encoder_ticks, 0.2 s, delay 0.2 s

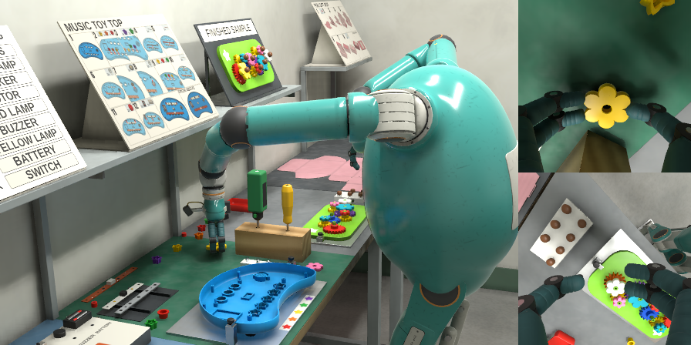R joints 79 103 -91 136 86 -64 -90, 282 -359 123, 0 0 -100, -77 64 0, 43, tips 0 -31 130, 12 29 131, -12 30 131. L joints 88 40 -101 74 -83 60 -5, 522 153 11, 0 0 -100, 56 -83 0, 44, tips 0 32 130, 12 -29 130, -12 -29 130. Torso joints 484. Base. Camera -385 1658 677, 44 -86 -25, -89 -45 -3
2950,3216,1007,3593,3025,1316,1027,43,0,-31,130,12,29,131,-12,30,131,3055,2503,896,2891,1107,2731,1987,44,0,32,130,12,-29,130,-12,-29,130,484,0,0,2048

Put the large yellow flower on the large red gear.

2950,3215,1007,3593,3024,1316,1028,44,0,-31,129,12,29,131,-12,29,131,3068,2330,925,2691,1145,2783,2071,29,0,27,128,12,-25,129,-12,-25,129,485,0,0,2048
